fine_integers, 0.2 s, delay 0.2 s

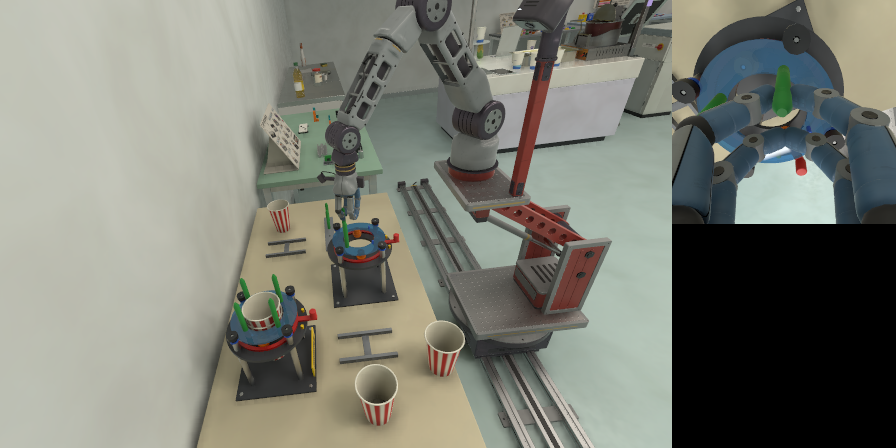R 705 225 260, 1 0 -100, -37 -93 -1, 6, tips 19 -11 145, 18 11 145, -18 5 143, -18 -5 142. Base. Camera 739 1102 830, 1 -83 -56, -99 6 -11
70452,22479,26041,-30775,5988,-153,595,1851,-1135,14542,1842,1061,14509,-1842,515,14271,-1842,-457,14246,0,0,0

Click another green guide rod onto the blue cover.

70363,22435,26141,-30783,6001,-181,1578,1857,-1621,14509,1842,1559,14556,-1842,950,14342,-1842,-880,14312,-1,0,1
